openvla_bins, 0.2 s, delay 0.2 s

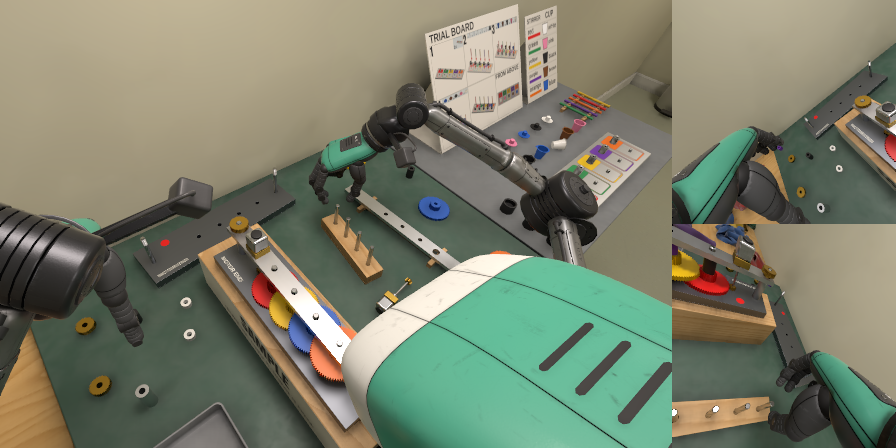R 2 -55 732, -8 66 75, -100 -4 -7, 34, tips 15 22 125, 24 70 126, 6 70 125, -10 40 66, -21 39 60. L -241 75 406, -8 66 75, 62 62 -48, 96, tips 15 12 123, 21 -106 124, 4 -106 125, -13 -107 122, -28 -104 102. Base. Camera 621, 8 -66 -75

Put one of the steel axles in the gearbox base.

128 128 128 128 128 128 84 128 128 128 128 128 128 128 128 128 128 128 128 128 128 128 128 128 128 128 128 128 255 128 128 128 128 128 128 128 128 128 128 128 128 128 128 128 128 128 128
